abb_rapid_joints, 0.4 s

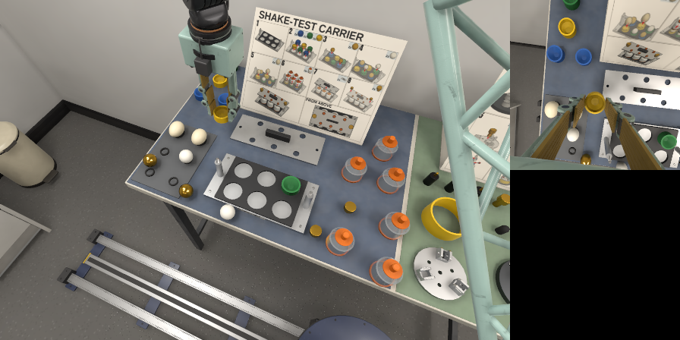R joints 37 39 90 0 49 53, 709 -502 103, 2 -1 -100, -100 0 -2, 51. Torso joints 59. Base. Camera 404 -31 680, 20 -47 -86, -92 -39 0
MoveAbsJ [36.5,39.3,90.3,0.2,49.2,53.2], vmax, fine, tool0;
g_MoveTo 50.9;
Set_torso [59.0];
Set_base [0.0,0.0,0.0];

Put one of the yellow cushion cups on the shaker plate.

MoveAbsJ [38.3,34.3,101.0,-0.1,44.6,51.6], vmax, fine, tool0;
g_MoveTo 45.9;
Set_base [-0.1,0.0,0.0];
